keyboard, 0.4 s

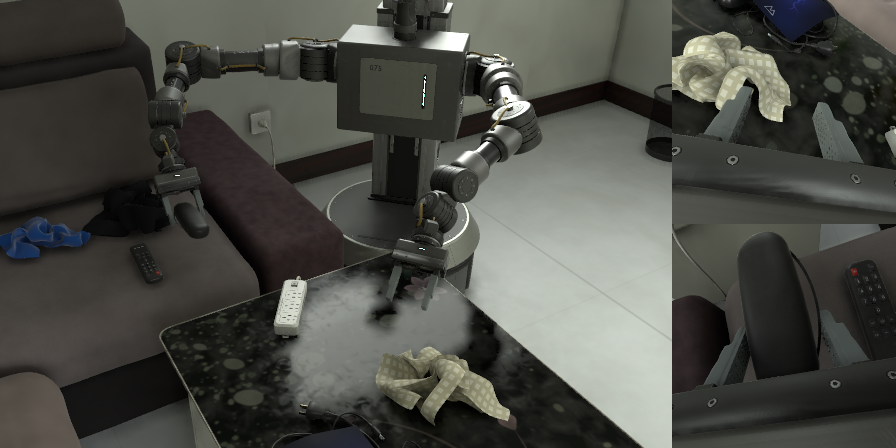R -382 957 1553, 31 71 -63, -90 1 -44, 67. L 148 900 1141, -33 50 -80, -92 0 38, 64. Camera 1026, 0 53 85, 100 0 0

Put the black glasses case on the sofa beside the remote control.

R> a14 f61 w4 e2 x22 L> a1 f5 s11 q2 j1
